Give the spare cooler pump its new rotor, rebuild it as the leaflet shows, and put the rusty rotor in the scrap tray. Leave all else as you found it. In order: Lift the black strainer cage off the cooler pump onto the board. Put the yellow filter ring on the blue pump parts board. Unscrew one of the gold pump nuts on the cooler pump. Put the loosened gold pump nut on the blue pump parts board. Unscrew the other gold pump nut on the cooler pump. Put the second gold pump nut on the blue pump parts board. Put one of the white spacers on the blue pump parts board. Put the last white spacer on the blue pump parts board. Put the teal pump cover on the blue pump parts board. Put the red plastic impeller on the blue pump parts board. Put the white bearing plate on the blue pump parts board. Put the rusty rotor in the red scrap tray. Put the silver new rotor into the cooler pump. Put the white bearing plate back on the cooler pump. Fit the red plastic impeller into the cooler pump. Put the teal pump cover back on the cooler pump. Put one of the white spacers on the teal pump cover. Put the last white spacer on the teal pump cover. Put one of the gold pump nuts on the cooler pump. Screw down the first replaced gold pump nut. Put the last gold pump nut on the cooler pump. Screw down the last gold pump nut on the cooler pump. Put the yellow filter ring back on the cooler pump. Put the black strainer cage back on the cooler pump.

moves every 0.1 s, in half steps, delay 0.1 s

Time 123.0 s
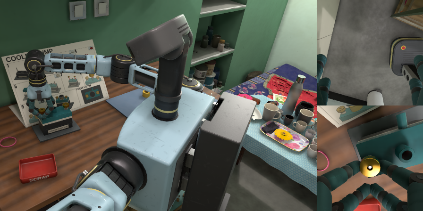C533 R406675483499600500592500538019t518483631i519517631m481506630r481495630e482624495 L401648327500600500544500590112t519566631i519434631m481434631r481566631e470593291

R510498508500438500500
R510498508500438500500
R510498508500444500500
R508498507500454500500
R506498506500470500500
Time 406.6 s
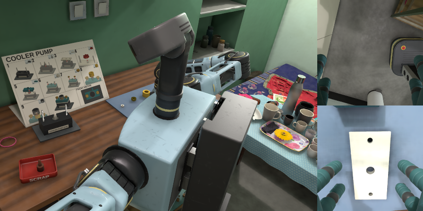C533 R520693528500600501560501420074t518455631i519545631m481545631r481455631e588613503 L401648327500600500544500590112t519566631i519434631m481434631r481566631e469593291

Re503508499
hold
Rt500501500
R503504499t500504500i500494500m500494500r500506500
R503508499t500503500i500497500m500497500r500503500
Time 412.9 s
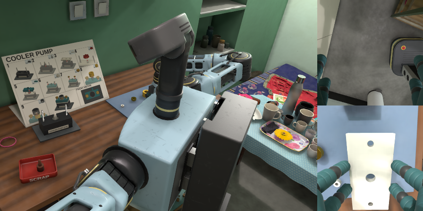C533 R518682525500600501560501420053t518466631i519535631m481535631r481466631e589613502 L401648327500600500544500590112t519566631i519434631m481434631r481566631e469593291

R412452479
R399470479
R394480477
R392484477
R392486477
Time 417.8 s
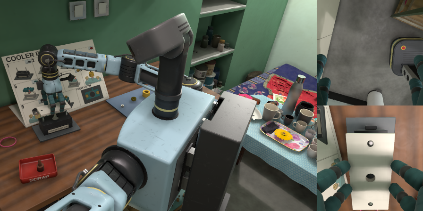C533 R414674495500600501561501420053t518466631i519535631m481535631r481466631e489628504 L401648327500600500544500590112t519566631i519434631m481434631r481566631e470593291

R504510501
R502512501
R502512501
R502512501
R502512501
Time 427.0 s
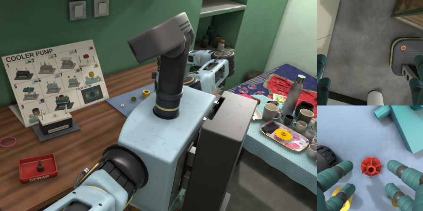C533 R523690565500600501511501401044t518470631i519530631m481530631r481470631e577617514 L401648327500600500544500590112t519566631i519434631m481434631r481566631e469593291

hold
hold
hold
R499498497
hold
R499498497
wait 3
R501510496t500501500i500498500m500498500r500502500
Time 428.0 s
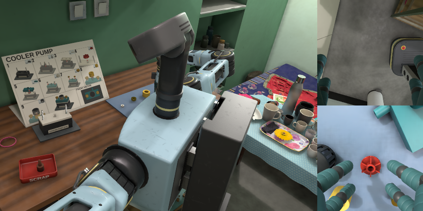C533 R523690565500600501511501401044t518470631i519530631m481530631r481470631e577617514 L401648327500600500544500590112t519566631i519434631m481434631r481566631e469593291

R503520497t500505499i500492499m500492499r500508499
R503528497t500501500i500498500m500498500r500502500
R503528497t500506500i500492499m500492499r500508499
R503518497t500501500i500498500m500498500r500501500
R503508499t500506499i500492498m500491498r500508498
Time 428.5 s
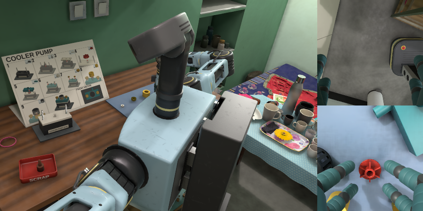C533 R523695564500600501511501401037t518473631i519526630m481525631r481475630e577617514 L401648327500600500544500590112t519566631i519434631m481434631r481566631e469593291

Rt500499501i500502501m500503501r500497501
Rt500499501i500503501
hold
Rt500499500
R501500498m500501500
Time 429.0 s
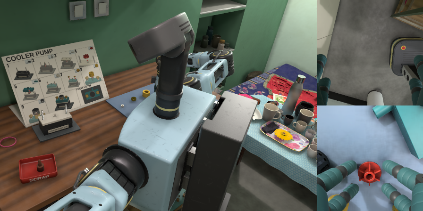C533 R523696564500600501511501401035t518474631i519525631m481525631r481475631e576617514 L401648327500600500544500590112t519566631i519434631m481434631r481566631e469593291

R501504498
R501506498
R501506498
R501506498
R503506499
hold
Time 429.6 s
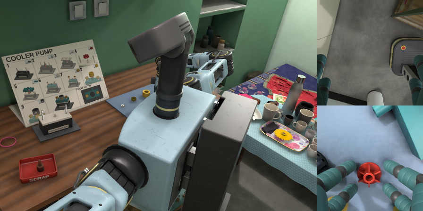C533 R523697564500600501511501401035t518474631i519525631m481526631r481474631e576618514 L401648327500600500544500590112t519566631i519434631m481434631r481566631e469593291

hold
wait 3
Rt500505500i500495500m500495500r500505500
hold
Rt500505500i500495500m500495500r500505500
Rt500505500i500495500m500495500r500505500
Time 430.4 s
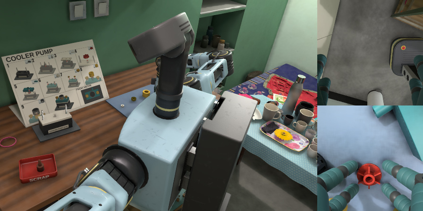C533 R523698564500600501511501401029t518477631i519523631m481523631r481477631e576618514 L401648327500600500544500590112t519566631i519434631m481434631r481566631e469593291

Rt500505500i500495500m500495500r500505500
Rt500505500i500495500m500495500r500505500
Rt500505500i500495500m500495500r500505500
Rt500505500i500495500m500495500r500505500
Rt500505500i500495500m500495500r500505500
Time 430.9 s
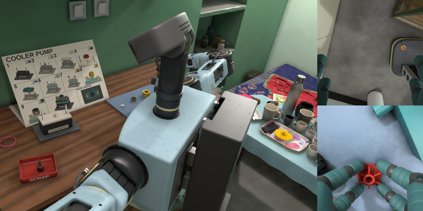C533 R523698564500600501511501401015t518485631i519516631m481516631r481484631e576618514 L401648327500600500544500590112t519566631i519434631m481434631r481566631e469593291

Rt500505500i500495500m500495500r500505500
Rt500505500i500495500m500495500r500505500
Rt500505500i500495500m500494500r500505500
Rt500501500i500499500m500494500r500501500
Rt500503498i500496498m500496498r500503498
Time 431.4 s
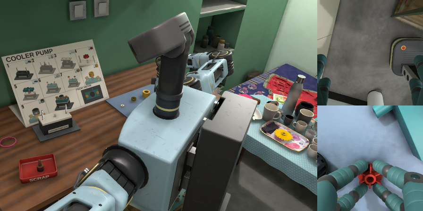C533 R523697564500600501511501401005t519490632i519511632m481511632r481489632e576618514 L401648327500600500544500590112t519566631i519434631m481434631r481566631e469593291

Rt500506497i500491496m500492496r500509496
Rt500510496i500487494m500487494r500514494
Rt500509496m500488494r500513494
Rt500510496i500486494m500487494r500514494
R500490500i500485493m500486493
R500470500r500515494
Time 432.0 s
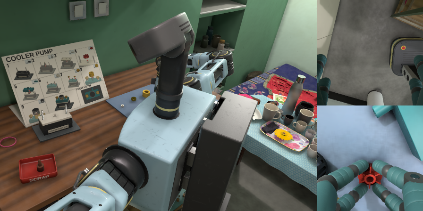C533 R523697564500600501511501401004t519490631i519511632m481511631r481489631e576618514 L401648327500600500544500590112t519566631i519434631m481434631r481566631e469593291

R497442497
R490414492
R468406478
R438412459
R409432438
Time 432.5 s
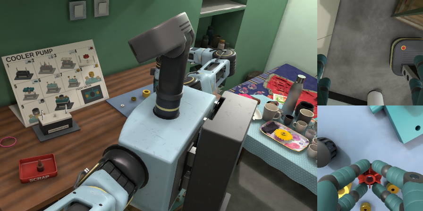C533 R520682562500600502511502401001t520493631i519510631m481510631r481489632e578616513 L401648327500600500544500590112t519566631i519434631m481434631r481566631e469593291

R392454428
R382470420
R380476419
R380478419
R380478419
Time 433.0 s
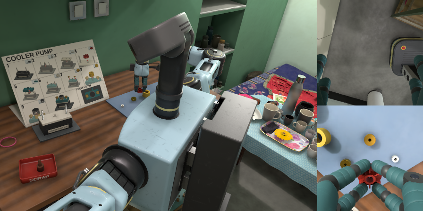C533 R495673546500600502511502401000t520493631i519510631m481510631r481489632e568620519 L401648327500600500544500590112t519566631i519434631m481434631r481566631e469593291

R380478419
R378478419e390526523
R380476419
R381476422
R383476423
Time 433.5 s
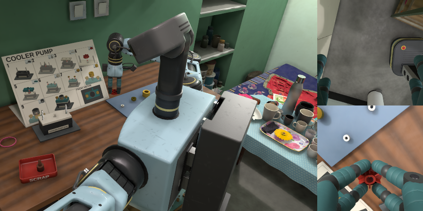C533 R467668529501600501511501401000t520493630i519510631m481510631r481489632e545626525 L401648327500600500544500590112t519566631i519434631m481434631r481566631e469593291

R383480423
R382484420
R383490418
R381494417
R381498417
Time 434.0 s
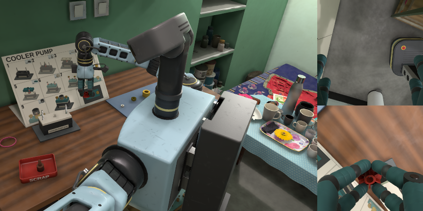C533 R440665512501600501511501401000t520493630i519510631m481510631r481489632e516628521 L401648327500600500544500590112t519566631i519434631m481434631r481566631e469593291

R386502421
R396504427
R416514443
R445528464
R474532482
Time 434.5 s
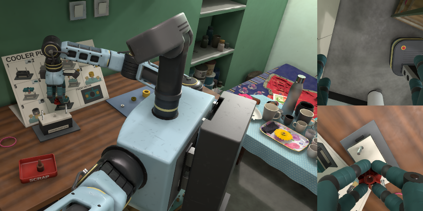C533 R416666496501600501511501401000t520494630i519510631m481510631r481489632e491626506 L401648327500600500544500590112t519566631i519434631m481434631r481566631e470593291

R492524497
hold
R501502503
hold
hold
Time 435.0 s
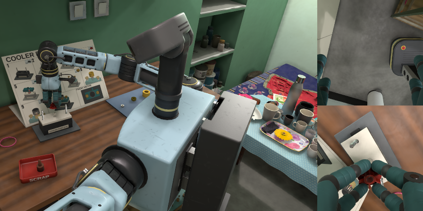C533 R414670495500600501511501401000t520494630i519510631m481510631r481489632e489627503 L401648327500600500544500590112t519566631i519434631m481434631r481566631e470593291

R502506501
R504514501
R504526501
R502532501
R502532501
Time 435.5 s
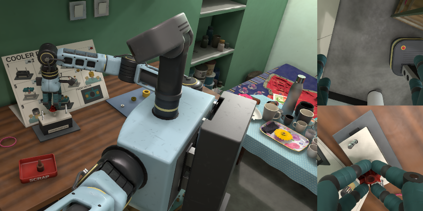C533 R414673495500600501511501401000t520496629i519506629m481505629r481494630e489628504 L401648327500600500544500590112t519566631i519434631m481434631r481566631e470593291

R502524501t499505498m500491496
R504498501
Rt499502499i500495498m500496499r500505498
Rt500502499
Rr500504498
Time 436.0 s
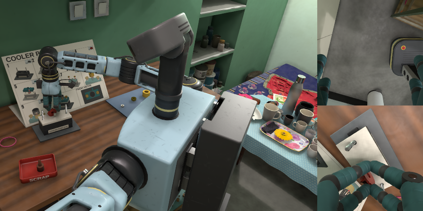C533 R414675495500600501511501401000t519495630i519506630m481505629r481495630e489630504 L401648327500600500544500590112t519566631i519434631m481434631r481566631e470593291

hold
hold
R502496501
R502494501
R502492501t500503499r500505498
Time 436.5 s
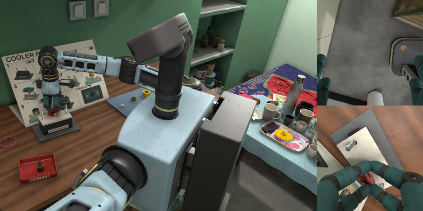C533 R414675495500600501511501401000t519495630i519506630m481505629r481495630e489630504 L401648327500600500544500590112t519566631i519434631m481434631r481566631e470593291

R504490499t500504499i500493497m500495498r500506497
R504486499t500505498i500492496m500494497r500507496
R504482501t500506498i500490496m500492497r500509496
R502478501t500506497m500491496r500509496
R502478501i500490495
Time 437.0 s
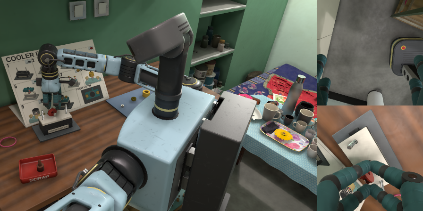C533 R414672495500600501511501401000t519496630i519506630m481504629r481495629e489629504 L401648327500600500544500590112t519566631i519434631m481434631r481566631e470593291

R502484501i500489495
hold
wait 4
R504498501
R506498502
hold
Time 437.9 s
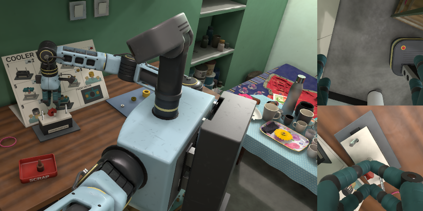C533 R414670495500600501511501401000t519496630i519505630m481504629r481495630e489627503 L401648327500600500544500590112t519566631i519434631m481434631r481566631e470593291

hold
R504500501
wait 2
R504500501500494500500t500504498i500492496m500494497r500507496
R503500503500488500500t500494500i500503499m500505500r500496499
R502498505500480500500t500483501i500515501m500517502r500484501
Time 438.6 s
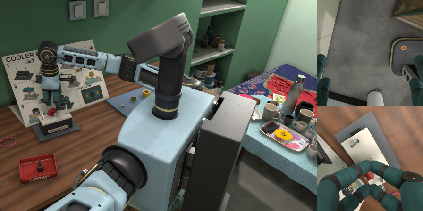C533 R414670495500600501512501401000t519496630i519505630m481504629r481495630e489627504 L401648327500600500544500590112t519566631i519434631m481434631r481566631e470593291

R502498507500472500500t500481501i500519501m500521502r500480502
R501498509500466500500
R503498510500462500500i500510501r500491501
R503498510500460500500
R502500511500460500500
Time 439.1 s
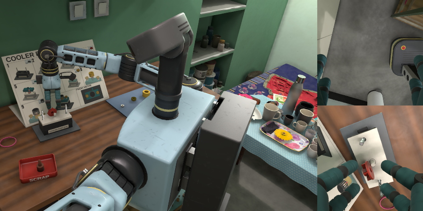C533 R414670496500600501533501406031t519476631i519523631m481524631r481476631e489627504 L401648327500600500544500590112t519566631i519434631m481434631r481566631e470593291

R500500511500462500500i500501500
R501500509500466500500
R502498507500474500500
R502498505500480500500
hold
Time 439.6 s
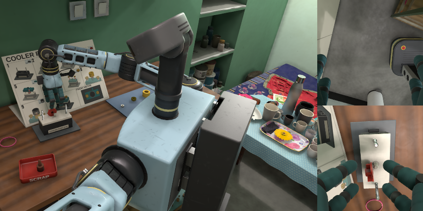C533 R414670498500600501558501419034t519475631i519525631m481525631r481476631e489626504 L401648327500600500544500590112t519566631i519434631m481434631r481566631e470593291

hold
hold
hold
R504506501t500501500i500497499m500497499r500503499
R504512501t500505499i500491498m500492498r500509498
R502522501t500501500i500497500m500498500r500503500
